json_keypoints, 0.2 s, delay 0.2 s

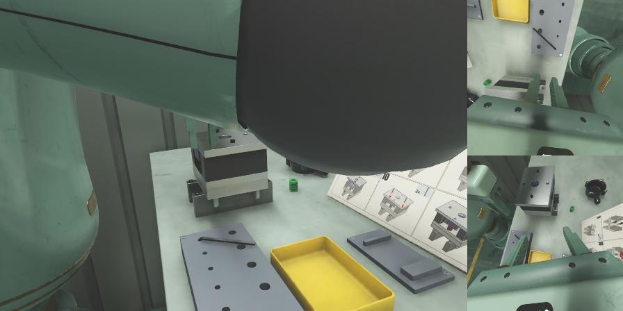R 511 -116 248, -23 67 -70, 95 32 0, 70. L 343 -30 188, 0 -1 -100, -100 10 0, 21. Base. Camera 265 -479 287, 26 92 -27, 95 -29 -7
{"right": {"points": [538.0, -197.2, 332.1, 468.4, -130.8, 247.5, 553.3, -102.1, 247.6]}, "left": {"points": [343.8, -29.5, 308.2, 322.8, -28.1, 188.3, 363.6, -32.2, 188.1]}, "base": [0.0, 0.0, 0.000]}

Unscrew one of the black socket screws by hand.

{"right": {"points": [538.0, -197.2, 332.3, 468.3, -130.8, 247.8, 553.2, -102.1, 247.8]}, "left": {"points": [362.0, -4.1, 317.7, 343.2, 3.6, 197.6, 381.0, -12.2, 197.7]}, "base": [0.1, 0.2, 0.000]}
